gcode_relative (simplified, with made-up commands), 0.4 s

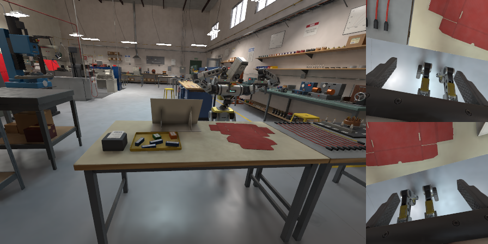R 368 -190 302, 16 0 -99, 0 -100 -1, 110. L 368 190 302, 15 0 -99, 0 -100 0, 110. Base. Camera 1845 -714 485, -94 9 -32, 8 100 5

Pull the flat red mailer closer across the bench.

T1 G91 G1 X9.2 Y-3.4 Z-7.3 A-0.1 B-0.9 C-0.3 S110.0
T2 G91 G1 X11.4 Y-1.5 Z-7.6 A-0.1 B-0.9 C0.0 S110.0
